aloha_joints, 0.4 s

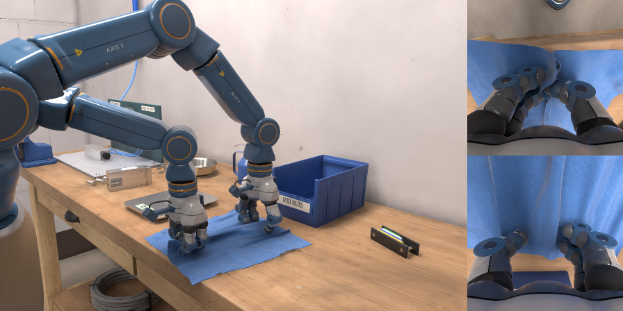R joints 28 53 -34 78 20 40 -101, 390 -567 23, 0 0 -100, 77 64 0, 44, tips 0 -34 116, 15 32 117, -15 32 117. L joints -54 106 39 33 -56 68 -53, 263 -411 17, 1 -3 -100, 72 69 -1, 0, tips 0 8 110, 16 -7 112, -15 -8 113. Torso joints 287. Camera -481 -541 385, 97 4 -23, 4 -100 0
[-0.949, 1.850, 0.676, 0.582, -0.971, 1.191, -0.928, 0.00, 0.000, 0.008, 0.110, 0.016, -0.007, 0.112, -0.015, -0.008, 0.113, 0.494, 0.926, -0.591, 1.368, 0.351, 0.694, -1.756, 0.38, 0.000, -0.034, 0.116, 0.015, 0.032, 0.117, -0.015, 0.032, 0.117, 0.287]

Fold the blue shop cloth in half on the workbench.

[-0.953, 1.856, 0.677, 0.568, -0.969, 1.195, -0.935, 0.00, 0.000, 0.004, 0.107, 0.015, -0.004, 0.110, -0.015, -0.003, 0.110, 0.495, 0.936, -0.593, 1.364, 0.349, 0.692, -1.752, 0.40, 0.000, -0.036, 0.117, 0.015, 0.033, 0.117, -0.015, 0.033, 0.117, 0.287]
